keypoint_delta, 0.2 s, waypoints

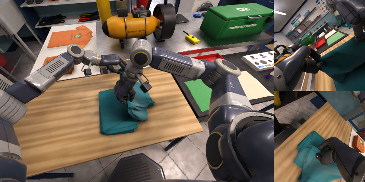R -31 444 276, 27 96 8, -92 28 -26, 2, tips 17 44 122, 21 61 126, 3 59 125, -13 56 122, -28 56 109. L -85 444 459, 39 91 11, -88 41 -26, 2, tips 18 -44 122, 22 -61 126, 4 -60 125, -13 -55 122, -27 -56 109. Base. Camera 1441, 0 81 59, 100 0 0

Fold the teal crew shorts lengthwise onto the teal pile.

R502501503496500499504498502t501521489i499482493m501491496r501499499 L507499505504498502496501500t501479489i498519493m500508496r500501500l500499500 B500500500
